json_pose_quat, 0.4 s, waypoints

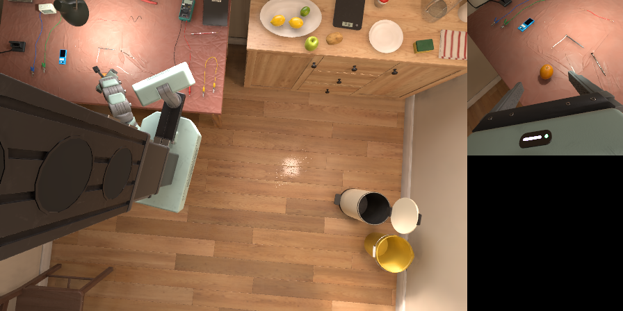R 359 568 874, 25 58 -78, 91 -40 0, 110. Base. Camera 49 -248 2251, 5 2 -100, 24 -97 0
{"arm": {"position": [0.359, 0.568, 0.874], "rotation": [0.183, -0.790, -0.515, -0.279], "gripper": 0.110}, "base": [0.000, 0.000, 0.000]}

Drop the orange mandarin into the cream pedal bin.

{"arm": {"position": [0.360, 0.568, 0.873]}, "base": [-0.002, 0.006, 0.007]}
